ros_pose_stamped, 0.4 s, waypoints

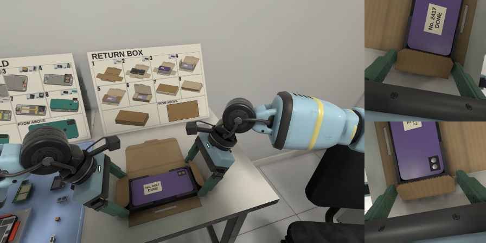R 508 -134 27, -2 47 -88, 100 4 0, 102. L 503 63 27, 1 -46 -89, -100 -2 0, 96. Base. Camera 222 -22 445, 77 -20 -61, -25 -97 0
right_pose: {position: {x: 0.5083, y: -0.1339, z: 0.0274}, orientation: {x: -0.673, y: -0.699, z: -0.167, w: 0.175}}
right_gripper: {position: 0.1024}
left_pose: {position: {x: 0.5029, y: 0.0632, z: 0.0270}, orientation: {x: 0.696, y: -0.679, z: 0.167, w: 0.165}}
left_gripper: {position: 0.0960}
base: {forward: 0.0000, left: 0.0000, turn_left: 0.000}

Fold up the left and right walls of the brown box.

right_pose: {position: {x: 0.5089, y: -0.1359, z: 0.0260}, orientation: {x: -0.674, y: -0.699, z: -0.166, w: 0.173}}
right_gripper: {position: 0.1032}
left_pose: {position: {x: 0.5031, y: 0.0640, z: 0.0244}, orientation: {x: 0.695, y: -0.677, z: 0.171, w: 0.171}}
left_gripper: {position: 0.1035}
base: {forward: 0.0002, left: -0.0001, turn_left: 0.000}
